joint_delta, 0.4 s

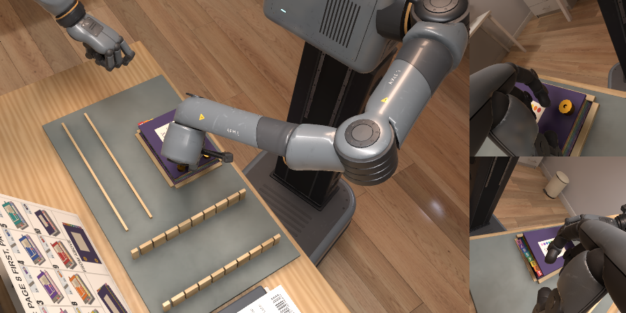R joints 8 98 -33 97 -47 77 64, 379 -366 174, 0 0 -100, -31 95 0, 18, tips 17 22 108, 26 70 109, 6 44 75, -13 40 66. L joints 78 26 -91 94 120 -55 -77, 382 -98 66, -2 -1 -100, 79 61 -2, 18, tips 17 -22 107, 26 -70 109, 6 -44 75, -13 -40 66. Torso joints 728. Camera 903 357 1091, -47 -31 -83, -63 77 6

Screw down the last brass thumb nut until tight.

R499505503502505502500499t500500500i500500500m500500500r500500500 L522541466549475631652501t500501501i500499500m500500500r500500500 T496
